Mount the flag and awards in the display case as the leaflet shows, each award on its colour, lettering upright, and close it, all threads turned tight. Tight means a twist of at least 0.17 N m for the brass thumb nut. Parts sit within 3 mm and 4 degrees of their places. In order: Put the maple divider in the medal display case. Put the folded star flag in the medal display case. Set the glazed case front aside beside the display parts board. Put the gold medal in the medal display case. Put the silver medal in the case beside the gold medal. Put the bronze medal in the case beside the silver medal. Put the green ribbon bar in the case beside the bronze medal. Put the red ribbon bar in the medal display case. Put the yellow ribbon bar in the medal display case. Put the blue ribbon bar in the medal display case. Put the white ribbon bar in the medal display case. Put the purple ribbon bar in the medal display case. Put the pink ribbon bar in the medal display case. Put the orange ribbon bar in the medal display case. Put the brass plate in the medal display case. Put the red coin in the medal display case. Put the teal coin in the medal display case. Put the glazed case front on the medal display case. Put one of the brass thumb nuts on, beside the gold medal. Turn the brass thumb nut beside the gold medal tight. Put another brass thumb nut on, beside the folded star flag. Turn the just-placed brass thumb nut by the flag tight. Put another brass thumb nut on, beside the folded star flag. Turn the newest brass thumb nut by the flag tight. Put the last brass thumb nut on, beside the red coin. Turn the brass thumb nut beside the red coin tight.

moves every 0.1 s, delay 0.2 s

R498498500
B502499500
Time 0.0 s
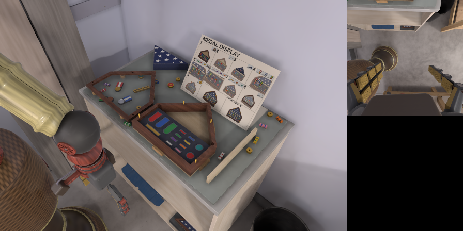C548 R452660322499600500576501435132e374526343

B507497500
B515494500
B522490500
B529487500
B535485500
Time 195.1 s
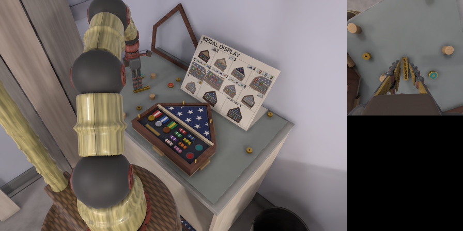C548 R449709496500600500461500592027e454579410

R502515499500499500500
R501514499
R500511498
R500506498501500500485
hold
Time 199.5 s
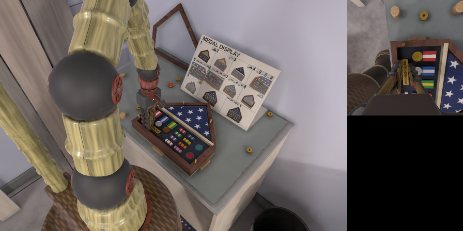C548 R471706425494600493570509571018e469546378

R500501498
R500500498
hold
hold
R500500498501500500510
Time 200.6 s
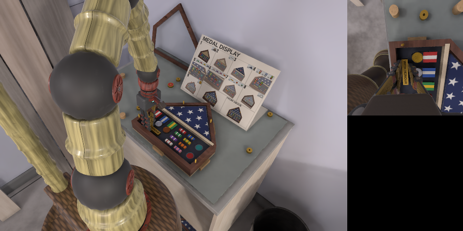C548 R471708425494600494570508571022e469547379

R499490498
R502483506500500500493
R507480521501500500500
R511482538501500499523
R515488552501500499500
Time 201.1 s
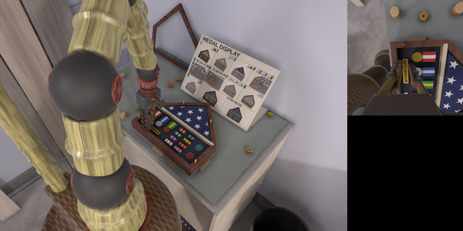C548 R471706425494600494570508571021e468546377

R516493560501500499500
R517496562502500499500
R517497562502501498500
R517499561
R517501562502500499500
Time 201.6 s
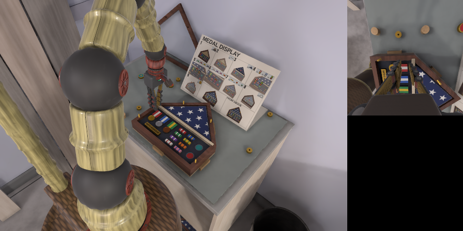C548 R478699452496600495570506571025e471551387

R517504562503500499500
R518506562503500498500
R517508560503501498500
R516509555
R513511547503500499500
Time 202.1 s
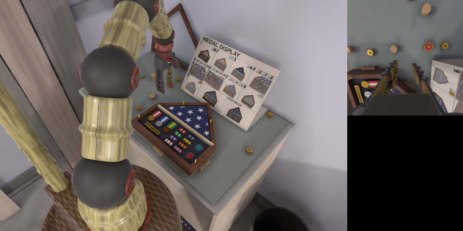C548 R488701484498600497571504571043e475568403

R510512534503500499500
R506512520
R503508509502500499500
R500503502
hold
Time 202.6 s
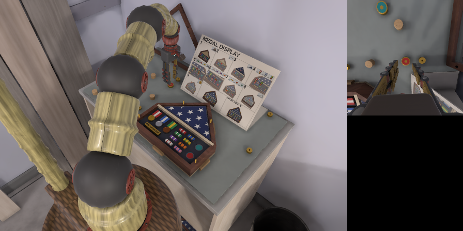C548 R494708506499600499571501570043e478588414

hold
hold
hold
hold
hold
R499504498
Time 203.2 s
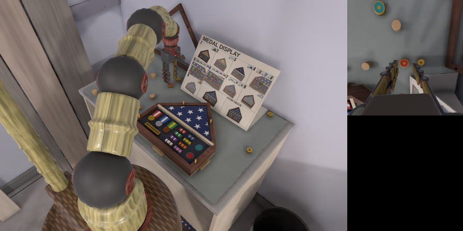C548 R494709507500600500571500570043e478590415

R498510497
R498515497
R499515498
R499511498
R500506498500500500483
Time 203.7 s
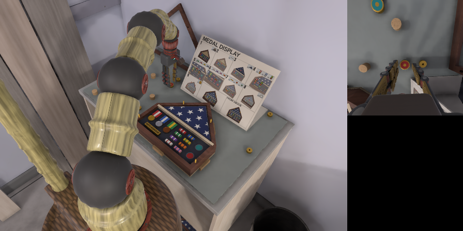C548 R494714507500600500571500570043e478592415

R500501498
hold
hold
hold
hold
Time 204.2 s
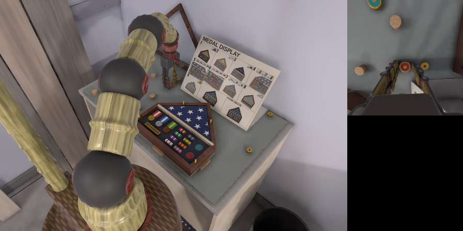C548 R494717507500600500571500570043e478595416

hold
hold
hold
hold
R500496498501500500493
R500489498501500500504
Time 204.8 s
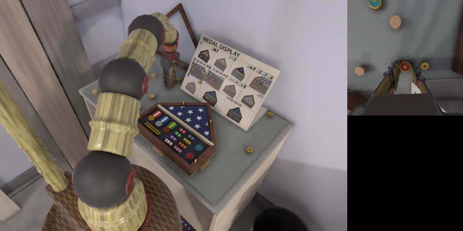C548 R494717507500600500571500570032e478595416

R501480495
R503468485
R505461472499500501500
R509460455
R511465440498500501500
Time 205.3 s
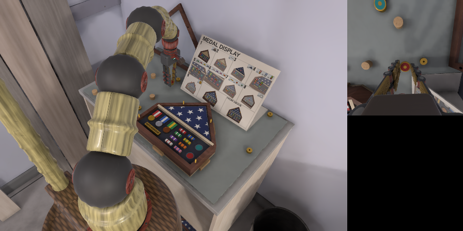C548 R494711505500600501571499570032e478588414

R513473431498500501500
R514478429497500501500
R514485428497500501500
R514488428497500501500
R514491426497500501500
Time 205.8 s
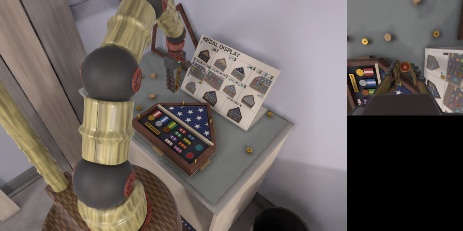C548 R500695473498600500571501570032e480561396

R515492426
R515495425498500501500
R514498425498500502500
R514501426497500502500
R515503426
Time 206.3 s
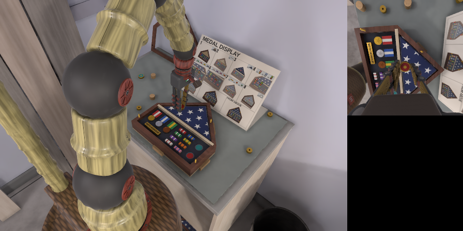C548 R506692436496600498571504570032e483544376

R515507427
R514510428498500501500
R512515436497500501500
R510518447
R507519465
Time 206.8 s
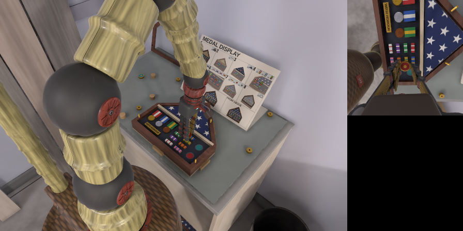C548 R512695400493600496571508570032e488537359

R504518479
R502511491
hold
R500498499
hold
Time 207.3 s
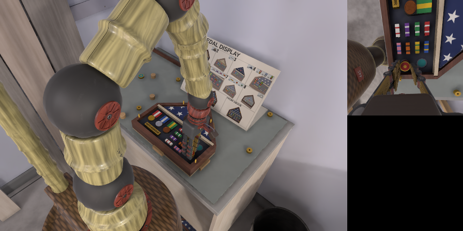C548 R515704387493600494571509570032e493540357

hold
hold
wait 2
R499500499
R498502499
R498503499
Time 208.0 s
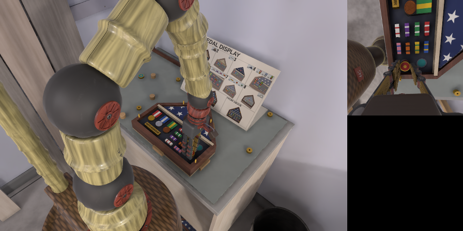C548 R515704387494600494571509570032e493540357

R499503499
R500502499
R500502499
R501501499
R501501499
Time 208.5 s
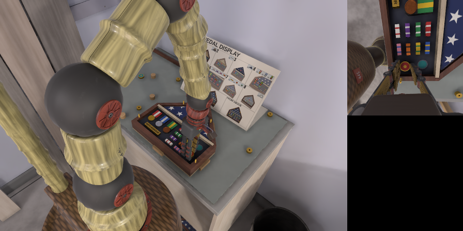C548 R514706388494600494571509570032e494541358

R501500500
R501500500
hold
hold
R500499499
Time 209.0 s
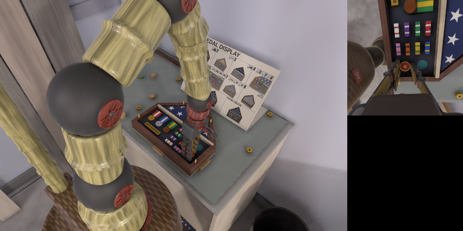C548 R514706388494600493571509570032e494542359

hold
hold
hold
R500499499500500500510
R500499499500500500508
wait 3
R500498498
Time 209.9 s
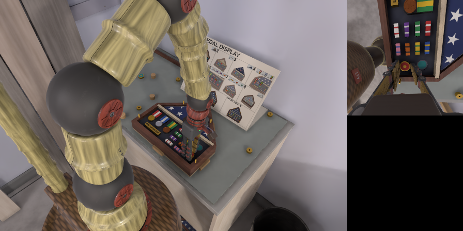C548 R514706388494600493571509570034e494542359

R500495499
R500490502
R498485511
R493485528501500500500
R488488546501500499503
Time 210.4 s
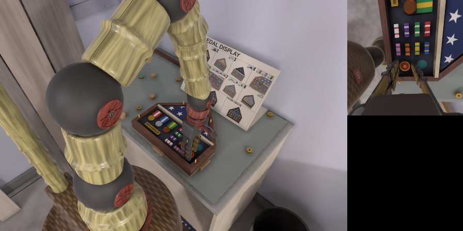C548 R514705388494600493571509570040e493541358

R484490560501500499500
R483490568502500499500
R482491570
R482491569502500500500
R482491569502500499500
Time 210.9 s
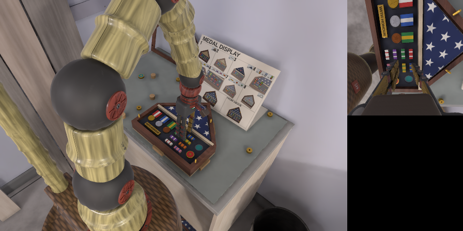C548 R509699412496600495571507570041e487542367

R482491570503500499500
R482492570
R483493570503500500500
R483493569503500499500
R483493567
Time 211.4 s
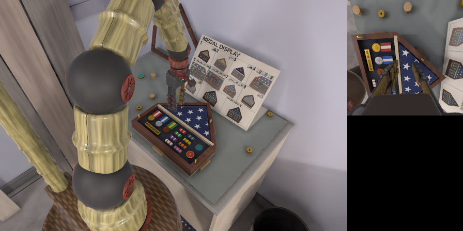C548 R500696448498600496571504570043e481550383

R485493560502500499500
R488494549502500499500
R492495534
R495496520502500500500
R498497508502500500500
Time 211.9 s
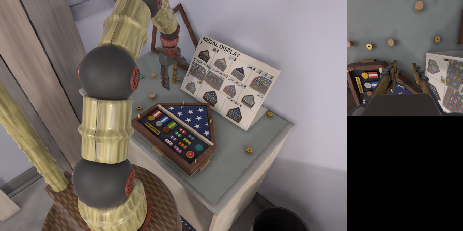C548 R493693481500600498571502570043e477562398

hold
hold
hold
hold
B500504500
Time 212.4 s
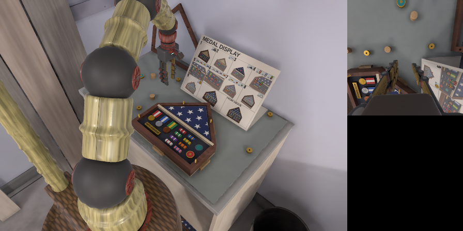C548 R492692487500600500571500570043e476564401

B501514500
B502526500
B503537500
B503546500
B504554500
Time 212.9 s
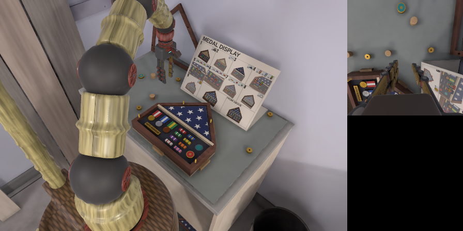C548 R487692491500600500571500570043e472565404

B504558500
B504559500
B504558500
B504555500
B504548500
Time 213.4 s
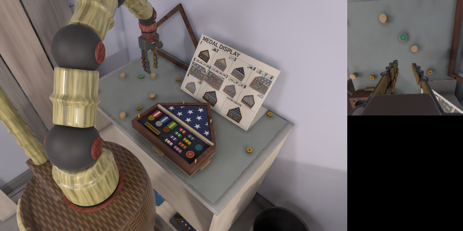C548 R467693511500600500571500570043e453565423

B503539500
B502529501
B501517500
hold
hold
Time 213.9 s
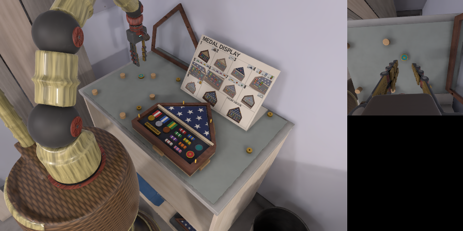C548 R452693526500600500571500570043e438564439

hold
hold
hold
hold
hold
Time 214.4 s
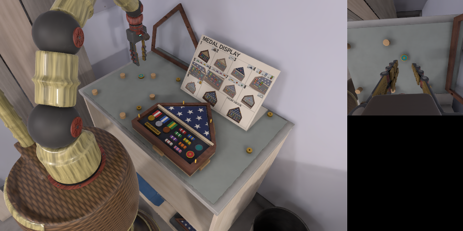C548 R453692526500600500571500570043e437564440

hold
hold
hold
hold
hold
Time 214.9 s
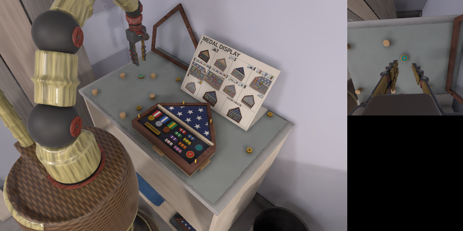C548 R452692526500600500571500570043e437564440

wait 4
R499504498
R499512498
R498526497
R498533498
R498532497
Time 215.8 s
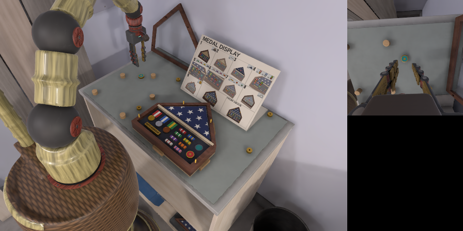C548 R452695526500600500571500570043e437566441

R499523498
R500510498
R500502497
R500497498
R500498498500499500500
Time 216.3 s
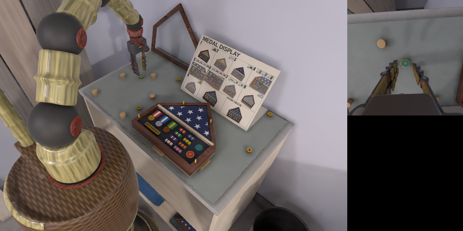C548 R451709526500600499571500570043e437574445

hold
hold
hold
hold
hold
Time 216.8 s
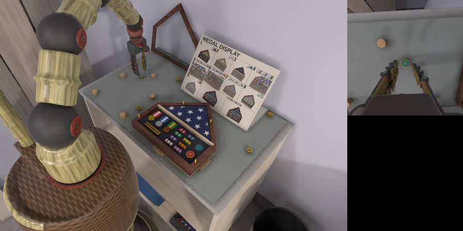C548 R451709526500600500571500571043e437574445

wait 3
R500504499
R500510499
R500516499
R500515499
R500511499501500500500
R500506499501500500484
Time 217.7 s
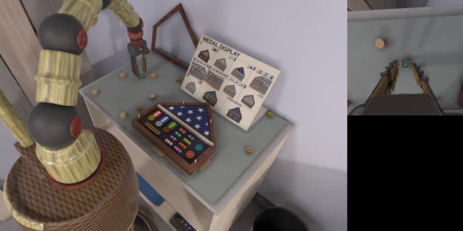C548 R451713526500600499571501571043e437577446

hold
hold
hold
R500498498
hold
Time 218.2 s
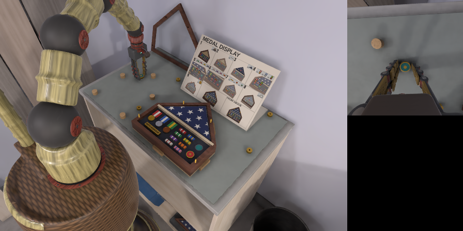C548 R451717526500600500571500571039e437579447

R500497498
R501490497500500500493
R503482495500500500504
R509475484501500500500
R516473470
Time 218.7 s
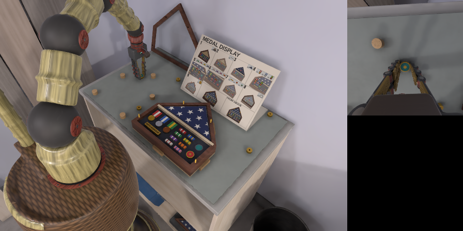C548 R451716526500600500571500571032e437578447

R525475455501500499500
R531478446
R534483441500500499500
R535485440
R535488439500500499500
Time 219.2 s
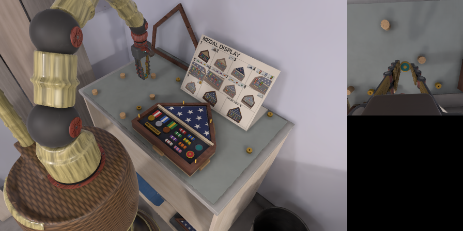C548 R460705509501600502571498571032e441562435

R535490439
R535491438500500498500
R535492439
R535494438
R536494438499500499500
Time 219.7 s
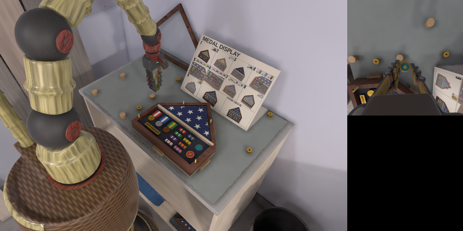C548 R477700479502600504571496571032e449549416

R536496438500500499500
R536496438500500498500
R536497437
R536497438500500498500
R536499438
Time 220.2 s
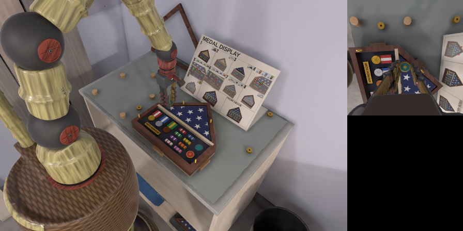C548 R495698448503600505570494571032e457541399

R536500438
R536502438499500498500
R535504439
R531506445500500498500
R526507454
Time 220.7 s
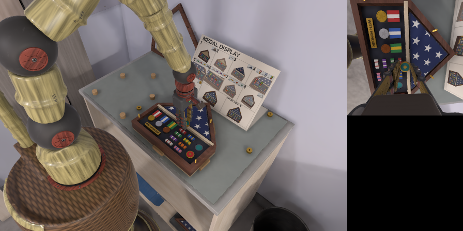C548 R512698417505600506570492571032e465539383

R519508468
R512508480
R505505491
hold
R499499500500500499500
